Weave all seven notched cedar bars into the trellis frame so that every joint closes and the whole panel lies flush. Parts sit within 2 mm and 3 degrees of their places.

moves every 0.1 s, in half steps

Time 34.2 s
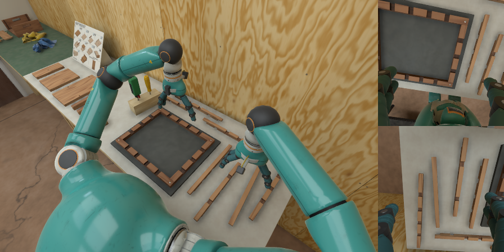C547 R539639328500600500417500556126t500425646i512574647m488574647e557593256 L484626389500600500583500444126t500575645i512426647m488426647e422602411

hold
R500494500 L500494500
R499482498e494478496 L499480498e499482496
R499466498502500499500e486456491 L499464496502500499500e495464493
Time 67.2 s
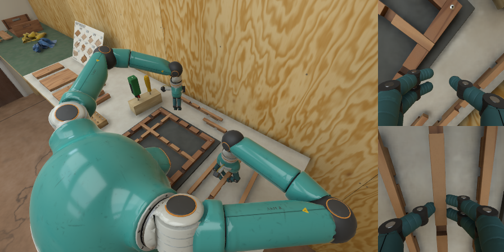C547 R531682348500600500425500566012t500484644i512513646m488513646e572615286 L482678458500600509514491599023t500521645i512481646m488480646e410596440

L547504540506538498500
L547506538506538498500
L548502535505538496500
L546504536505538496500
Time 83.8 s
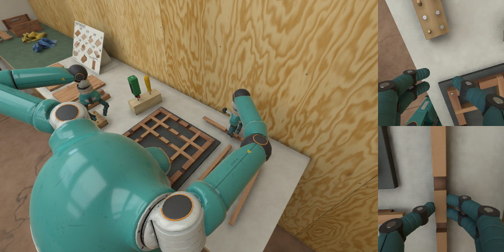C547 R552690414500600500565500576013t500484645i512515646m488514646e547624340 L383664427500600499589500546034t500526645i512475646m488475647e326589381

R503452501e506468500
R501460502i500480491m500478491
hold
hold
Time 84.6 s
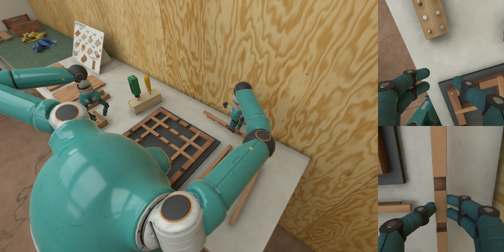C547 R551682414500600500565500576012t500485645i512514646m488514647e548619339 L383664427500600499589500546034t500526645i512475646m488475647e326589381

R456484491498500501500
R433482487494500502500
R414482482494500500500
R406484478494500500500
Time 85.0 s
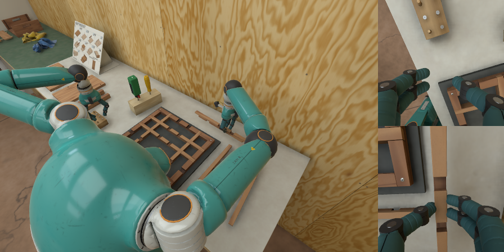C547 R538678411499600497565503576012t500485645i512514646m488514647e549618339 L383664427500600499589500546034t500526645i512475646m488475647e326589381

R401486476e498494505
R399488477e494494507
R398492479
R397496482
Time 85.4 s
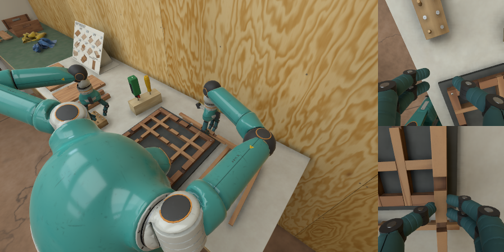C547 R517676406500600496565503576012t500485645i512514646m488514647e548617341 L383664427500600499589500546034t500526645i512475646m488475647e326589381

R397500482499498503500
R400502481
R400502479
R402502480500500500500
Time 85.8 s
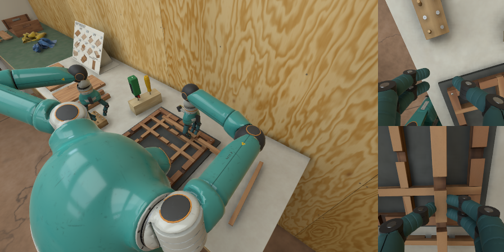C547 R495676402499600496564504576012t500485645i512514646m488514647e542619346 L383664427500600499589500546034t500526645i512475646m488475647e326589381

R400504479e458500531
R401508476
R398510475500498500500
R399510477
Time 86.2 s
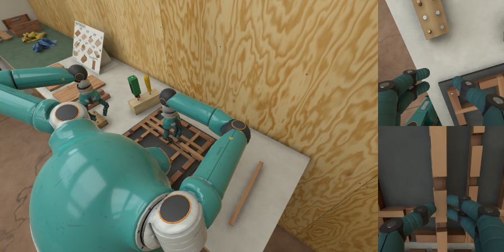C547 R473678397499600496564504577012t500485645i512514646m488514647e532620352 L383664427500600499589500546034t500526645i512475646m488475647e326589381

R400512479
R405516481
R424520486
R453524490
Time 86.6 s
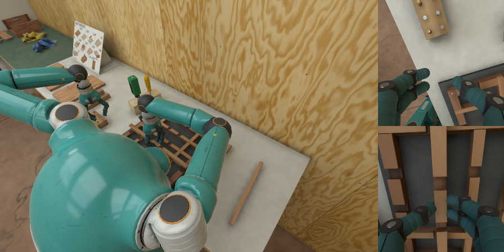C547 R453681393500600496564504577012t500485645i512514646m488514647e519623358 L383664427500600499589500546034t500526645i512475646m488475647e326589381

R480522493
hold
hold
hold
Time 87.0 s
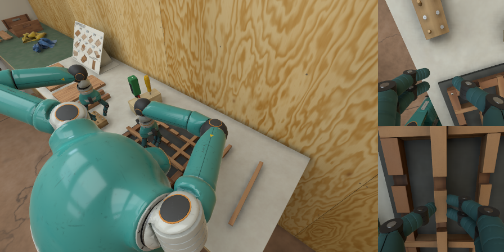C547 R451684392499600496564504577012t500485645i512514646m488514647e517625358 L383664427500600499589500546034t500526645i512475646m488475647e326589381

R496502501
R497506503499498498500
R497508503
R499508503
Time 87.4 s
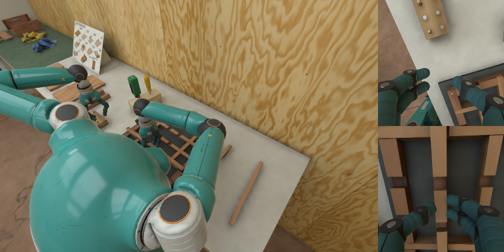C547 R450685393500600495563503577012t500485645i512514646m488514647e516625359 L383664427500600499589500546034t500526645i512475646m488475647e326589381

R503508497
R506506493
R503510497
R498514501
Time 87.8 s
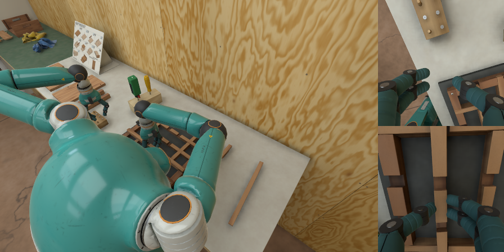C547 R451687392500600495563503577012t500485645i512514646m488514647e516626358 L383664427500600499589500546034t500526645i512475646m488475647e326589381

R498512501
R501506502
R505502507
R506502510
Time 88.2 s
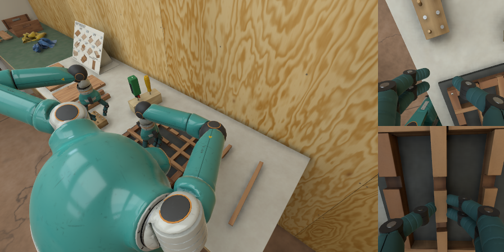C547 R451688393500600495563503577012t500485645i512514646m488514647e516627358 L383664427500600499589500546034t500526645i512475646m488475647e326589381

R499504509505502496500t500524488i500480490m500478489
R493504503508500493500
R494508500510500492500
R495514498509500495500
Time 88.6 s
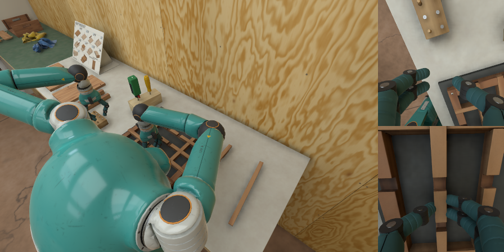C547 R451690393505600500564497577011t500485645i512514646m488513647e515627359 L383664426500600499589500546034t500526645i512475646m488475647e326589381

hold
R497506499
hold
hold
Rt500519492i500485494m500484493 L516496498500504500500
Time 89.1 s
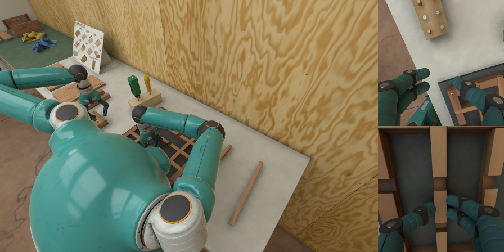C547 R451691393505600502564495577011t500485645i512514646m488513646e515627359 L383664427500600499589500546034t500526645i512475646m488475647e326589381

R497500499t500507498i500495498m500494498 L539490496500508500500
R497498499t500499500i500501500m500501500 L570490492500514500500
R497494499t500498500i500502500m500502500 L593492492500520500500
R498482501t500497500i500502500m500502500e500482504 L603496488500522500500
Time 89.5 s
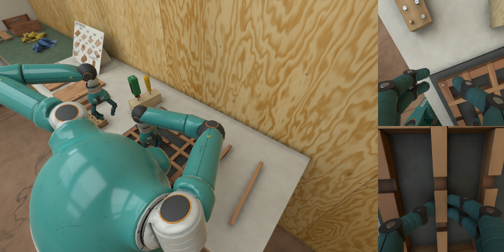C547 R451690392505600502564495577016t500483645i512517646m488516647e515627359 L397662425500600500593500537034t500526645i512475646m488475647e331588393

R503466497502498499500t500496500i500503500m500503500 L606500485500524500500
R530458484502492499500t500492500i500508500m500509499 L605504483500524500500
R563460469500484500500i500507500 L606506481499524498500
R585466459498480501500t500495500m500506500 L606508481499524498500
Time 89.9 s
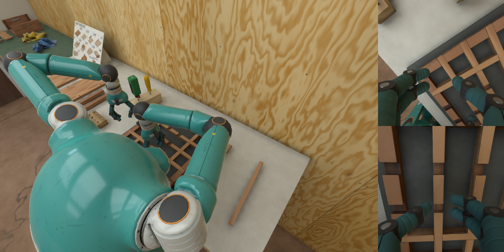C547 R457682389505600503559494581029t500476645i512523646m488523646e522622357 L419663422500600500598500520034t500526645i512475646m488475647e347586415

R591468452498476501500 L606508481500524500500
R594474449498474501500 L604508475500524500500e612496573
R596478448498474501500 L602510469499524498500e616492560
R593480447498476501500 L598512466501524497500
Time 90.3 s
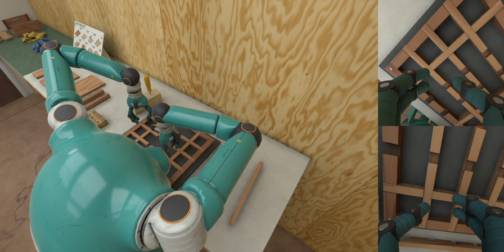C547 R477676379504600504543495590034t500474645i512525646m488525647e543618345 L442664416500600499600500502034t500526645i512475646m488475647e371586432

R592484443496476501500 L596516465500524500500
R591480441498474501500 L598514464499524498500
R589480436498474501500 L598512464499524498500
R587482432497474499500 L599512462499524498500e621508507
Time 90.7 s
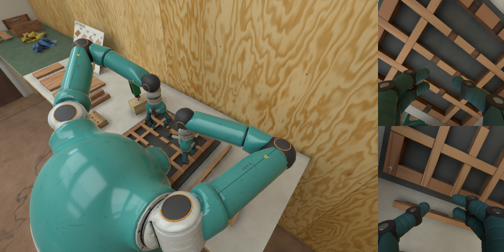C547 R497672366502600503525496597034t500474645i512525646m488525647e560615326 L462667409500600499599500484034t500526645i512475646m488475647e397588439

R583486432497474499500 L598512460500524500500
R578484431498474501500 L599512457502524499500
R574482431498474501500e538468380 L599512457501524497500
R573484427498474501500e525464377 L594514455499524498500
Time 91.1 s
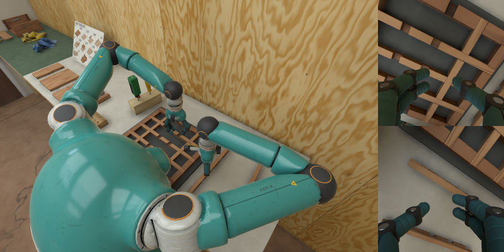C547 R514669351501600503506497600034t500474645i512525646m488525647e570610301 L484670400499600500594501467034t500526645i512475646m488475647e423591437

R572486425497474499500 L588516451499522498500
R574488424497474499500 L588520449499522498500
R576488426498474501500 L591520448499524498500e593518453
R573488423496474501500 L593522447500524500500
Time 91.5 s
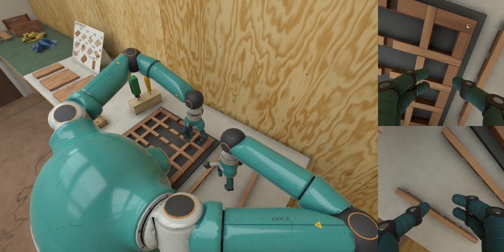C547 R530666335501600502487498599034t500474645i512525646m488525647e571602272 L503674389499600499587500451034t500526645i512475646m488475647e444595429

R572486419498474501500 L592520445502524499500
R569490418498474501500 L584524446501522497500
R569490418497474499500 L572526449501520497500
R569490418497474499500 L551528461499514498500
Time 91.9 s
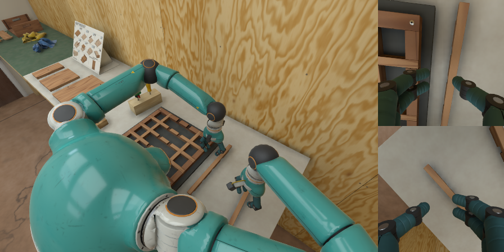C547 R545663317500600501468499595034t500474645i512525646m488525647e560591245 L522679378499600500578501437034t500526645i512475646m488475647e461601416

R568490416498474501500 L531528475499508498500
R565494419498474501500 L513518491
R557498426499476498500
R543502440499480498500
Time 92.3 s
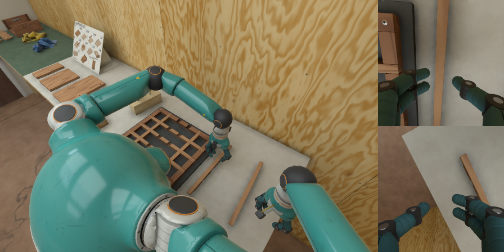C547 R559662300500600500452500588034t500474645i512525646m488525647e544580231 L526683374500600500576500435034t500526645i512475646m488475647e465604412

R529506459498486501500e476492481
R515506479
R506502493499498498500
R502500499
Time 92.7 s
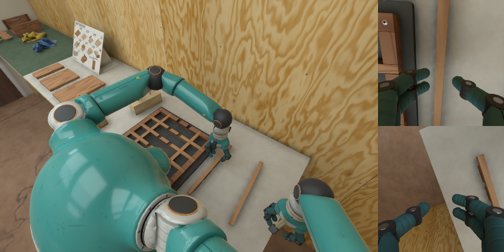C547 R563663294500600500446500584034t500474645i512525646m488525647e541578228 L526683374500600500576500435034t500526645i512475646m488475647e464604412

hold
L500502500
L499516498
L499530498
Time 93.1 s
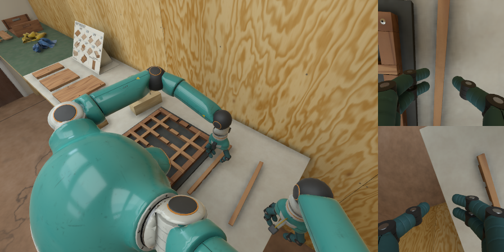C547 R563663294500600500446500584034t500474645i512525646m488525647e541578228 L526685374500600500576500435034t500526645i512475646m488475647e465605412

L497542499
L497546499t500496500i500503500m500504500
L498538501t500495500i500504500m500505500
L500524500t500495500i500504500m500505500
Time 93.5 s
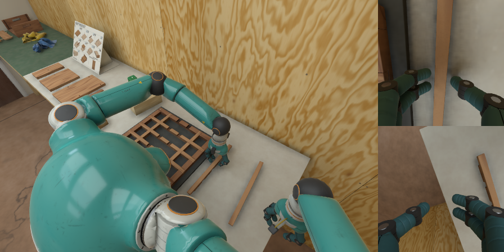C547 R563663294500600500446500584034t500474645i512525646m488525647e541578228 L525693374500600500576500435027t500522645i512478646m488479647e465610412

L500512500t500495500i500504500m500505500
Lt500495500i500504500m500505500
Lt500495500i500504500m500505500
Lt500495500i500504500m500505500
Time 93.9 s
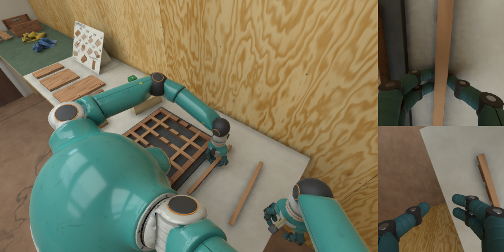C547 R563663294500600500446500584034t500474645i512525646m488525647e541578228 L525694374500600500576500435017t500517646i512482646m488483647e465611412

Lt500499500i500504500m500502500
L500498500i500504501m500500499
L498494501t500495498i500502499m500505498
L497488499t500483493i500509496m500513495
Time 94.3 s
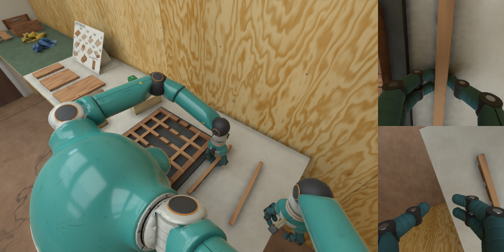C547 R563663294500600500446500584034t500474645i512525646m488525647e541578228 L525694374500600500576500435015t500516646i512484647m488484647e465611412

L499474498t500474487i500517492m500520492
L502462499t500473485i500520491m500522490
L500454500t500474486
L496454500
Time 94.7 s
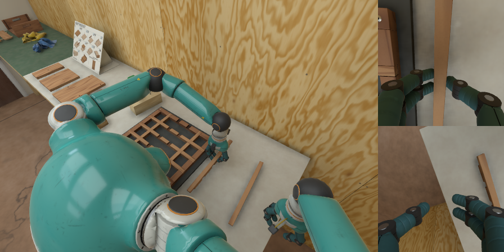C547 R563663294500600500446500584034t500474645i512525646m488525647e541578228 L525685374500600500576500435012t500514645i512485646m488485646e464607413

L497470499
hold
hold
L485490512498500501500
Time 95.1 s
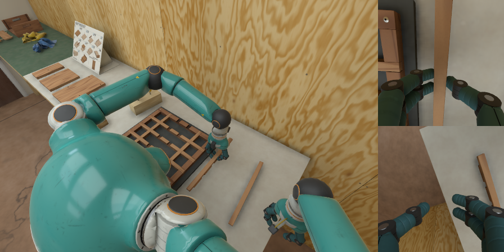C547 R563663294500600500446500584034t500474645i512525646m488525647e541578228 L524683374500600499576500435012t500514645i512485646m488485646e464604413

L468480523496500501500
L447476540492500501500
L430482553489502500500
L419484563e416480565
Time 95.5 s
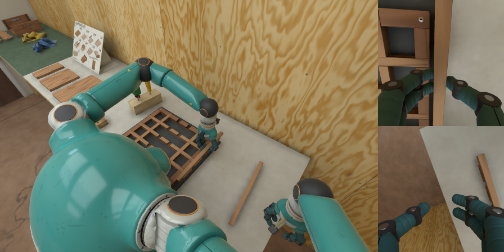C547 R563663294500600500446500584034t500474645i512525646m488525647e541578228 L512678383500600494575496434012t500514645i512485646m488485646e453602423

L414486567
L412488566
L407494566499500503500
L407498566
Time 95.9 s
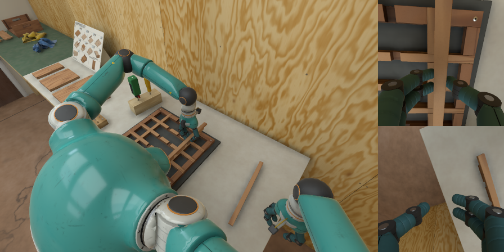C547 R563663294500600500446500584034t500474645i512525646m488525647e541578228 L493676397500600493575496434012t500514645i512485646m488485646e432598435

L406502568
L408508568e395490523
L410512567e396490514
L412518566e398496507
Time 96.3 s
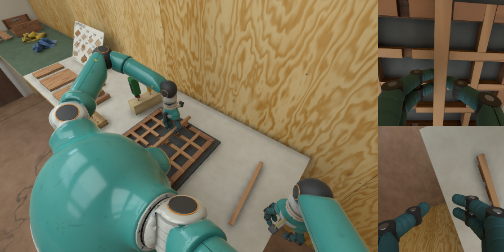C547 R563663294500600500446500584034t500474645i512525646m488525647e541578228 L473678412500600493575496434012t500514645i512485646m488485646e409596440

L419522561
L442528544501502502500
L469530525
L488520509
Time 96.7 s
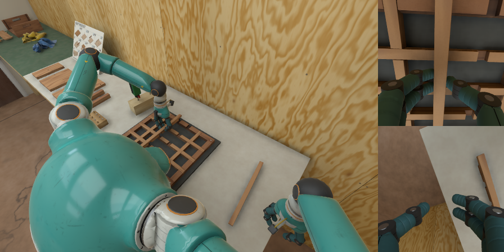C547 R563663294500600500446500584034t500474645i512525646m488525647e541578228 L462684420499600493575496434012t500514645i512485646m488485646e396598441

hold
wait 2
Lt500476487i500521490
L504502499
L510506492
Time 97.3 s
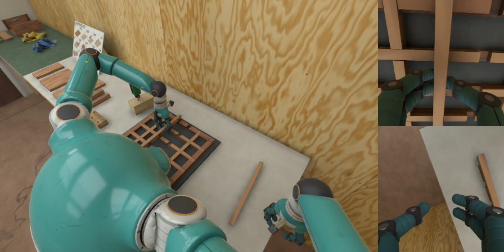C547 R563663294500600500446500584034t500474645i512525646m488525647e541578228 L463684420499600494575497434012t500514645i512485646m488485646e396598441

L512510491501498502500
L507510495
L502510499
L502510499
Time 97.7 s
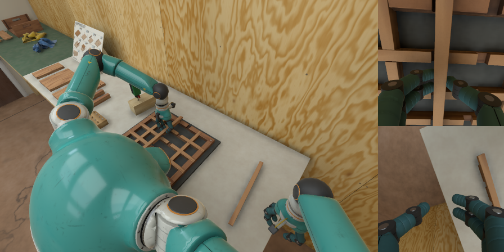C547 R563663294500600500446500584034t500474645i512525646m488525647e541578228 L464686419498600494575497434012t500514645i512485646m488485646e398600441

L499508498
L497508493
L496512491
L498520494500500500500
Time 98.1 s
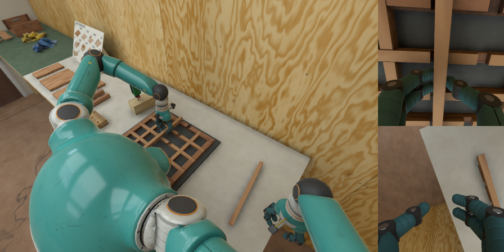C547 R563663294500600500446500584034t500474645i512525646m488525647e541578228 L464687418499600495575497434012t500513644i512485646m488485646e399600441

L499524496
L497522499t500476487i500520492
L496516501
L491512505
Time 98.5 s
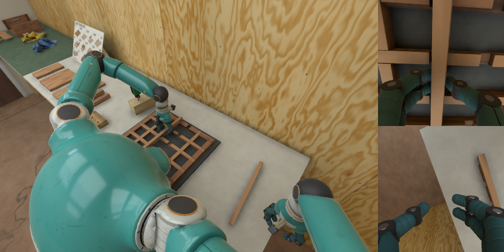C547 R563663294500600500446500584034t500474645i512525646m488525647e541578228 L464690418499600494575497434012t500513644i512484646m488484646e399601441

L492506507501500502500
L502500506507500506500t500488494i500511495m500513495
L509504501508500510500i500510496
L507512495507500508500
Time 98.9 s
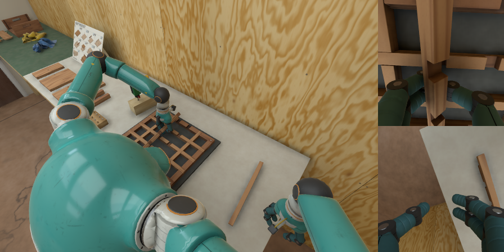C547 R563663294500600500446500584034t500474645i512525646m488525647e541578228 L464691419495600498575502434000t500499639i512495642m488496643e402602441

L500512496507500506500t500488493i500511495m500513494
R498500501
Li500512495m500513494
Lt500487493
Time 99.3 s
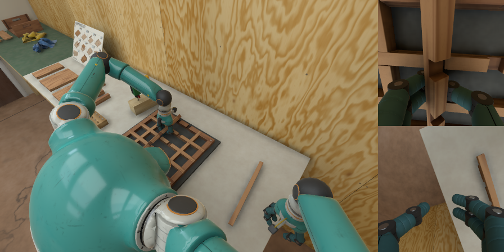C547 R563663294500600500446500584034t500474645i512525646m488525647e541578228 L464692419492600501575506434000t500499639i512496643m488497643e404603441

hold
Lt500493496i500506497m500507497
Lt500500499i500500499m500500499
Lt500502500i500498500m500499500
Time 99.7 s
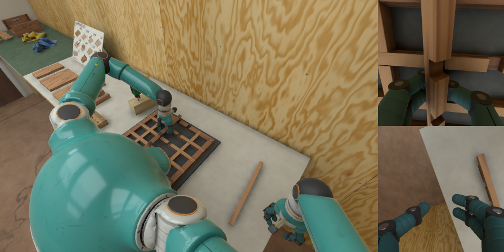C547 R563663294500600500446500584034t500474645i512525646m488525647e541578228 L464692419492600501575506434000t500500640i512495644m488496644e404603441

Lt500502499i500498499m500498499
Lt500503500i500497500m500497500
Lt500503500i500498500
Li500499500m500498500
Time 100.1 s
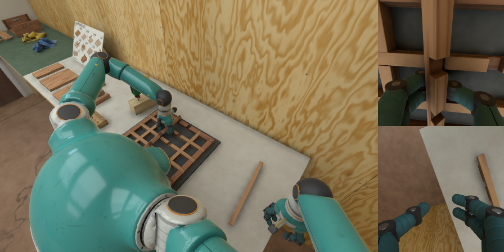C547 R563663294500600500446500584034t500474645i512525646m488525647e541578228 L464692419492600501575506434000t500503639i512492643m488493644e404603441

Lt500508503i500496501m500495501
Lt500509504i500495502m500495502
Lt500507503i500496502
Lt500511502i500491501m500491501
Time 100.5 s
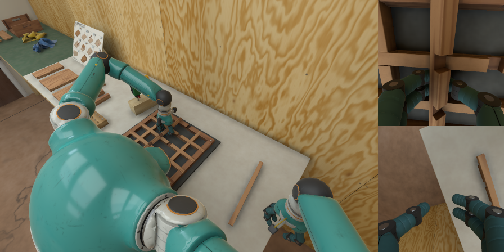C547 R563663294500600500446500584034t500474645i512525646m488525647e541578228 L464692419492600500575506434007t500511643i512488645m488488646e404603441

Lt500510502i500491501m500491501
Lt500509502
Lt500508502i500496501
L500502500t500507502i500498501m500498500
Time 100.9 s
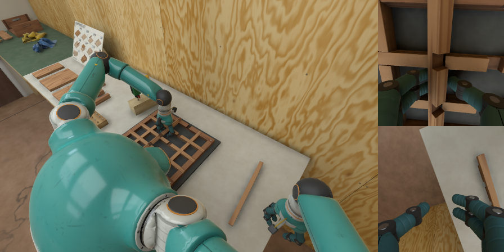C547 R563663294500600500446500584034t500474645i512525646m488525647e541578228 L464692419492600501575506434024t500520644i512479646m488479646e404603441

Lt500507502
L500502500t500514502i500493500m500493500
L500500500t500515502
L500498500t500515501
